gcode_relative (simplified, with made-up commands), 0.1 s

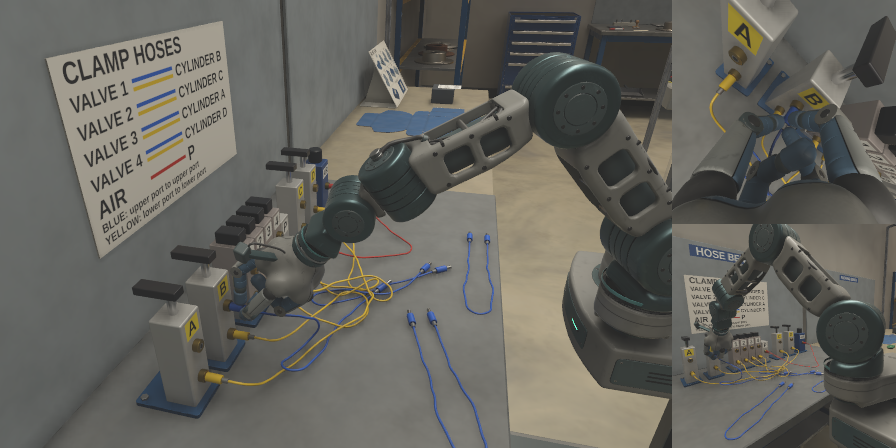R 698 240 119, 64 -5 -77, -8 -100 0, 3, tips 0 -13 160, 21 0 157, 0 9 156, 23 0 99. Base. Camera 406 831 606, 22 -86 -46, -97 -24 -1

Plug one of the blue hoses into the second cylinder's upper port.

G91 G1 X0.0 Y0.0 Z0.0 A0.0 B0.0 C0.0 S17.6
M100 (base) -0.3 0.0 0.0
